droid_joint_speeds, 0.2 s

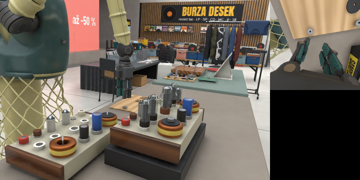R joints 133 -4 13 119 -27 -15 -17, 607 -94 106, 0 0 -100, 82 -57 0, 42. Torso joints 722. Base. Camera 941 -1129 409, -25 94 -25, 96 27 4

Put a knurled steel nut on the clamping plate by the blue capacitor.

[-0.15, -0.25, 0.09, -0.11, 0.08, 0.05, 0.12, 0.66, 0.000, 0.000, 0.000, 0.00]
